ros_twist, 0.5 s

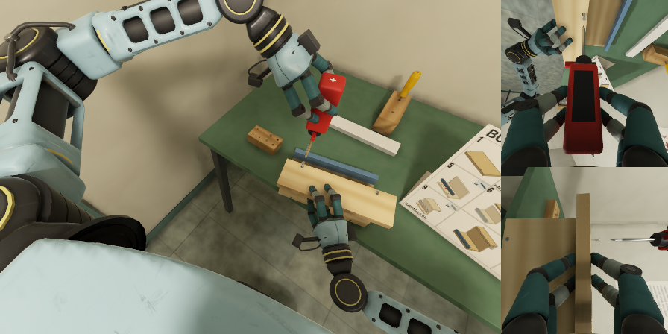R 422 -7 165, 85 53 0, 0 0 100, 11, tips 18 -14 130, 19 13 131, -19 15 130, -19 -12 131. L 470 56 389, 11 -72 -68, 99 14 0, 34, tips 18 24 129, 19 -27 130, -19 -28 130, -19 23 130. Base. Head 27 56. Camera 117 32 668, 49 25 -83, 45 -89 0

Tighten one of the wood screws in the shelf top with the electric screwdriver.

right_twist: {linear: {x: 0.043, y: 0.006, z: 0.003}, angular: {x: 0.02, y: 0.00, z: -0.25}}
right_gripper: {position: 0.000}
right_thumb: {thumb_x: 0.000, thumb_y: 0.000, thumb_z: 0.000}
right_index: {index_x: 0.000, index_y: 0.000, index_z: 0.000}
right_middle: {middle_x: 0.000, middle_y: 0.000, middle_z: 0.000}
right_ring: {ring_x: 0.000, ring_y: 0.001, ring_z: -0.002}
left_twist: {linear: {x: 0.019, y: -0.001, z: -0.007}, angular: {x: -0.01, y: 0.00, z: 0.00}}
left_gripper: {position: 0.019}
left_thumb: {thumb_x: 0.000, thumb_y: 0.000, thumb_z: 0.000}
left_index: {index_x: 0.000, index_y: 0.000, index_z: 0.000}
left_middle: {middle_x: 0.000, middle_y: 0.000, middle_z: 0.000}
left_ring: {ring_x: 0.000, ring_y: 0.000, ring_z: 0.000}
cmd_vel: {linear: {x: 0.000, y: 0.000}, angular: {z: 0.000}}
head: {pan: 0.00, tilt: 0.00}
